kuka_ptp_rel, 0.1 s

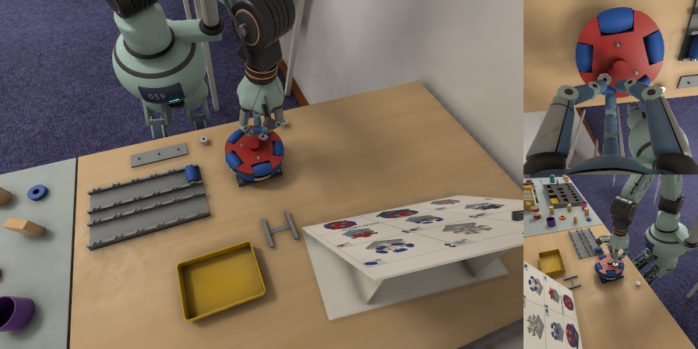R joints -35 23 95 -7 55 158, 401 289 114, -1 -1 -100, -49 -87 1, 14, tips 0 -15 147, 13 8 146, -13 7 146. Torso joints 212. Base. Camera 791 215 572, -49 11 -86, 17 98 3

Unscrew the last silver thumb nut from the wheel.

PTP_REL {A1 0.03, A2 0.08, A3 0.03, A4 0.19, A5 -0.23, A6 0.95}
GRIP(13.9)
